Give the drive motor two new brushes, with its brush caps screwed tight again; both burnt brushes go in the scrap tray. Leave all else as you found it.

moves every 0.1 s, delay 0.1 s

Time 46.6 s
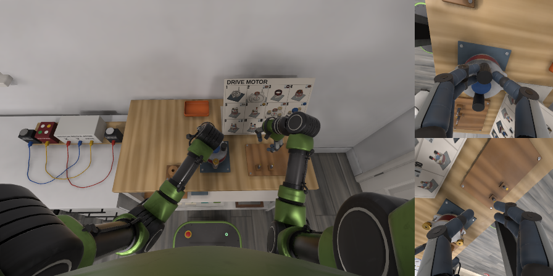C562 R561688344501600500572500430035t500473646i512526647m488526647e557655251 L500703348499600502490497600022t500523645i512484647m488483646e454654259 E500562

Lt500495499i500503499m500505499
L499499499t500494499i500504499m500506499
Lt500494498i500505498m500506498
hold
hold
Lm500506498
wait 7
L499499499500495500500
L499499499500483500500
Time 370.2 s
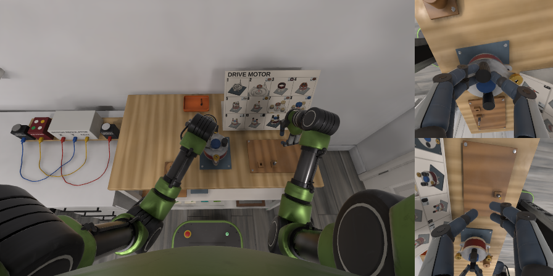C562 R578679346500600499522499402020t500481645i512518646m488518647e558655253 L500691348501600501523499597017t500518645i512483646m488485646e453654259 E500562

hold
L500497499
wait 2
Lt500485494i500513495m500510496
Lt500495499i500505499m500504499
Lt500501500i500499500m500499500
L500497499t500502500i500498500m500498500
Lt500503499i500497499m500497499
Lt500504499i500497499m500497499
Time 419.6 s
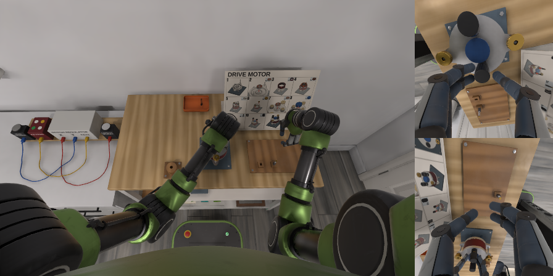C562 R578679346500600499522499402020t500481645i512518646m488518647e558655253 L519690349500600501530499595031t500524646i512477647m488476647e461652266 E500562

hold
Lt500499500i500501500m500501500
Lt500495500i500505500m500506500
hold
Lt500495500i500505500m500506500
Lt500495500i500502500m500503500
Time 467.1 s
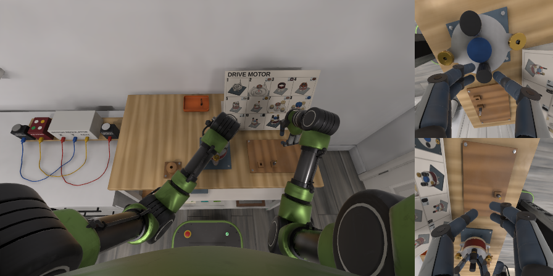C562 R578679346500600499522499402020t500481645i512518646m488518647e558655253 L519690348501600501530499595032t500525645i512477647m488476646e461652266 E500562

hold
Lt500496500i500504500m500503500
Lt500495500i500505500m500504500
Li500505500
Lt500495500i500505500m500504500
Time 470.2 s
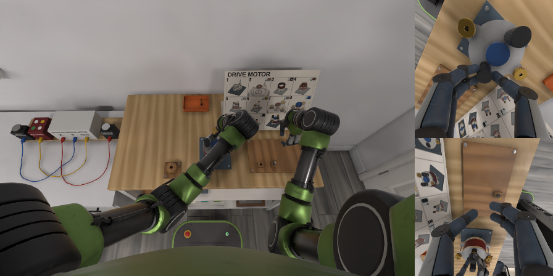C562 R578679346500600499522499402020t500481645i512518646m488518647e558655253 L519690348500600501437499578018t500521645i512484646m488487647e471648273 E500562

L498500498499475500500
L498500498499477500500
L498499498499480500500
L498499498500486501500
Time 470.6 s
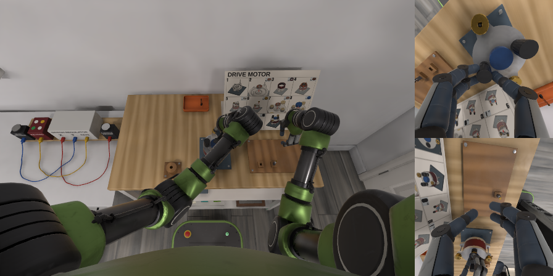C562 R578679346500600499522499402020t500481645i512518646m488518647e558655253 L519690348500600501419499558018t500521645i512484646m488487647e474646276 E500562

L498499497500492501500
hold
hold
hold
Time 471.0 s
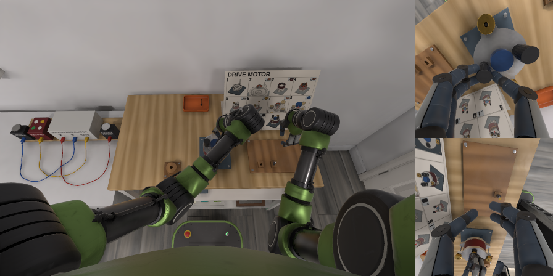C562 R578679346500600499522499402020t500481645i512518646m488518647e558655253 L519690348499600501415498552018t500520645i512484646m488487647e475645277 E500562

L499499499500500500500
hold
hold
hold
L499499499500500500500
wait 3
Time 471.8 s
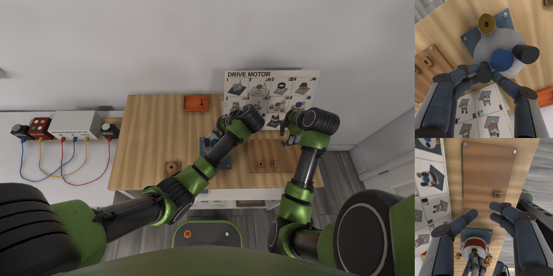C562 R578679346500600499522499402020t500481645i512518646m488518647e558655253 L519690349499600501414498552020t500521645i512483646m488486647e475645277 E500562

Lt500491497m500507497
Lt500496499i500503499m500503499
Lt500501500i500499500m500499500
Lt500502500i500498500m500498500
Lt500503500i500497500m500497500
Lt500504500i500496500m500496500
hold
Lt500501500i500497500m500495500
Lt500499500i500498500m500494500
Lt500499500i500498500
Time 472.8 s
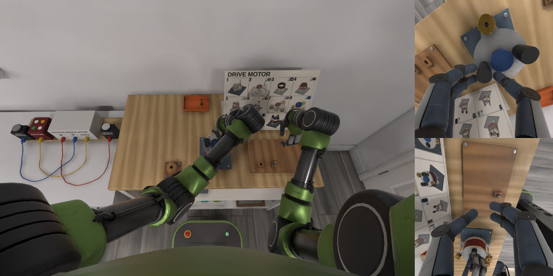C562 R578679346500600499522499402020t500481645i512518646m488518647e558655253 L520690349499600501414498552029t500525645i512479646m488481647e475645278 E500562

hold
L499500498500503499500
L499500498499508499500
L498500497499514500500
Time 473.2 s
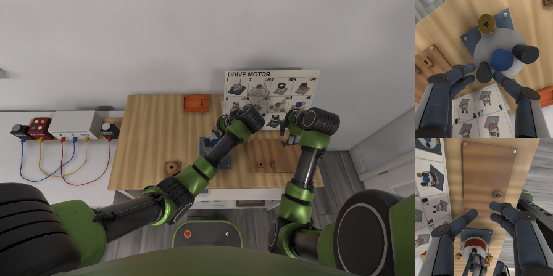C562 R578679346500600499522499402020t500481645i512518646m488518647e558655253 L520690348499600501415499553030t500524645i512477646m488477647e475645277 E500562

L498499498499519500500
L499499498500523500500
L499499499500525499500
L499499499501525499500
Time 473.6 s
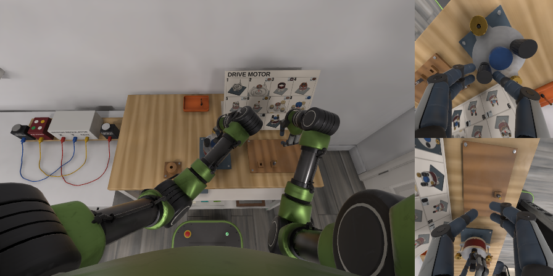C562 R578679346500600499522499402020t500481645i512518646m488518647e558655253 L519690348499600500426499568031t500524645i512477646m488477647e473647275 E500562

L498499499501525500500
L499499499501525500500
L499499499500525500500
L499499499500525499500
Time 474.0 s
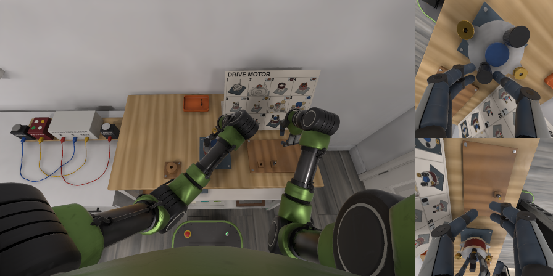C562 R578679346500600499522499402020t500481645i512518646m488518647e558655253 L519690348499600501452499588031t500524645i512477646m488477647e469649271 E500562

L499499499500525499500
L498499499501525499500
L498499499501525500500
L499499499501525500500
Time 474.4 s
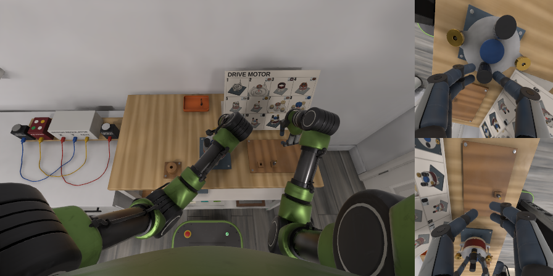C562 R578679346500600499522499402020t500481645i512518646m488518647e558655253 L519690348500600501479499598031t500524645i512477646m488477647e465651268 E500562

L499500499500525500500
L499500499500525499500
L499499499500525499500
L499499499500523499500
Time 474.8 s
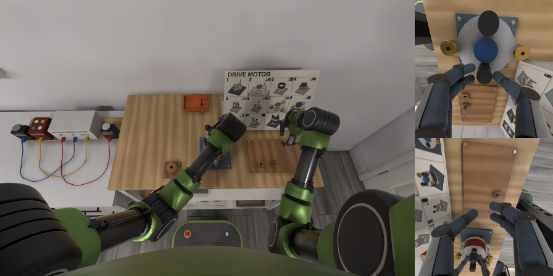C562 R578679346500600499522499402020t500481645i512518646m488518647e558655253 L519690348500600501505499600031t500524645i512477646m488477647e463651267 E500562

L499499499500519499500
L499499499500513500500
hold
L499499499500503500500
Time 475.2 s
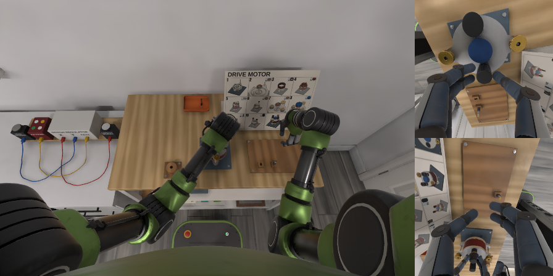C562 R578679346500600499522499402020t500481645i512518646m488518647e558655253 L519690349501600500529499596031t500524645i512477646m488477647e461652266 E500562

hold
hold
hold
Lt500496501i500504501m500506500
hold
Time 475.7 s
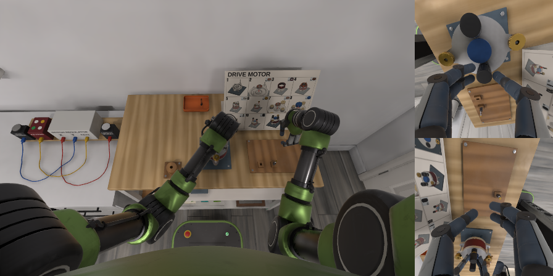C562 R578679346500600499522499402020t500481645i512518646m488518647e558655253 L519690349501600500530499595030t500524645i512477646m488477647e461652266 E500562

Lt500495500
Lt500499500i500506500m500506500
Li500506500m500506500
Li500506500m500506500
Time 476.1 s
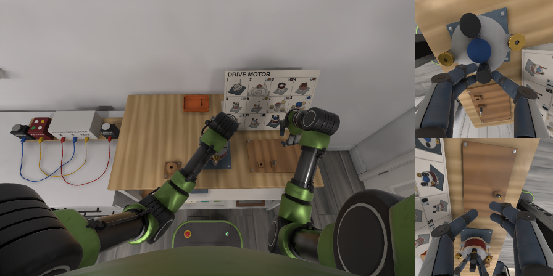C562 R578679346500600499522499402020t500481645i512518646m488518647e558655253 L519690349501600500530499595022t500522646i512482647m488483647e461652266 E500562

Li500503499m500501499
Lt500493498i500503498m500504498
Lt500489496i500505497m500506497
Lt500488495i500506497m500508497
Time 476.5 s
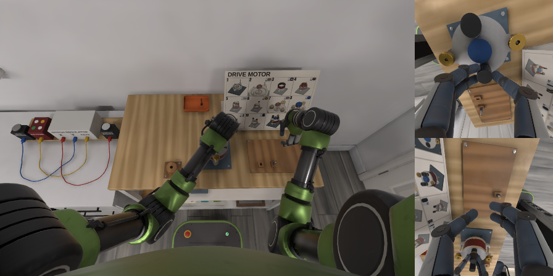C562 R578679346500600499522499402020t500481645i512518646m488518647e558655253 L519690349501600500530500595020t500522646i512485647m488485647e461652266 E500562

Lt500491497i500505498m500506498
hold
L499499498m500507498
hold
hold
L499499498
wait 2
L499499498500496500500t500490497i500507498m500507497
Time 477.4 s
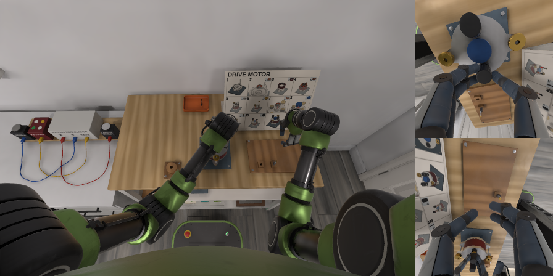C562 R578679346500600499522499402020t500481645i512518646m488518647e558655253 L519690348501600500530500595019t500521645i512485646m488485647e461652266 E500562

L499499498500491500500t500489496i500508498m500508497
L499499498500484500500t500488496
L499499498501479500500m500508497
L499500498501476500500
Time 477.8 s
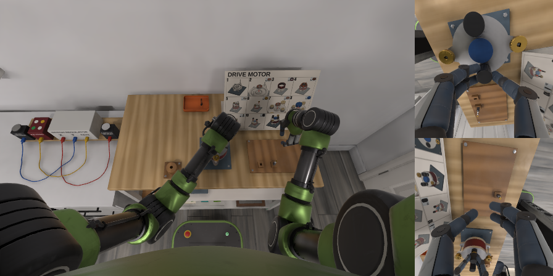C562 R578679346500600499522499402020t500481645i512518646m488518647e558655253 L519690348501600500522500597018t500521645i512485646m488486646e462652266 E500562

L499500498500475500500
L499499498500474500500
L499500498500474500500
L499500498500474500500
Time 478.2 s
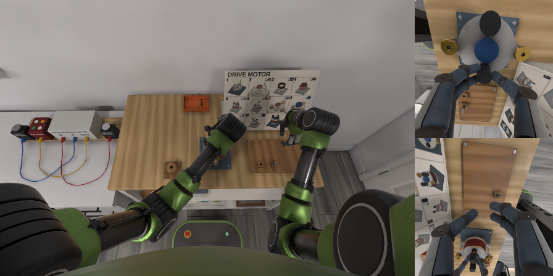C562 R578679346500600499522499402020t500481645i512518646m488518647e558655253 L519690348501600501495499600018t500521645i512486646m488486646e464651267 E500562

L499499498500474501500
L499499498500475501500
L498499498500475501500
L498500498500475500500
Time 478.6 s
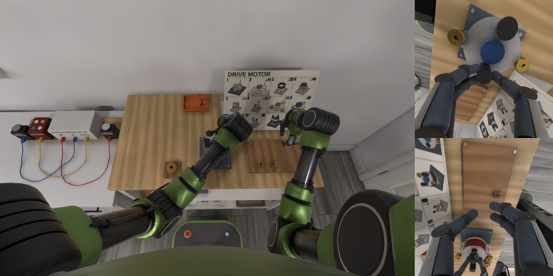C562 R578679346500600499522499402020t500481645i512518646m488518647e558655253 L519690348500600501466499594018t500521645i512486646m488486646e467650269 E500562

L498500498500474500500
L498499498500474500500
L498499498500474500500
L498499498500474501500
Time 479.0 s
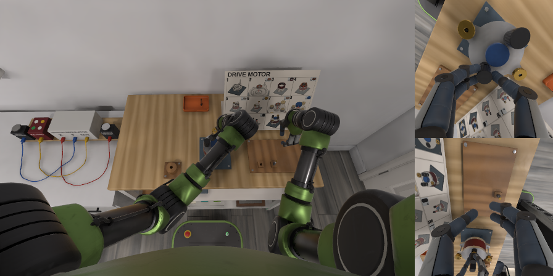C562 R578679346500600499522499402020t500481645i512518646m488518647e558655253 L519690348500600501441499580018t500521645i512486646m488486646e470648272 E500562

L498500498499475501500
L498500498499478501500
L499500498500482500500
L498500498500489500500
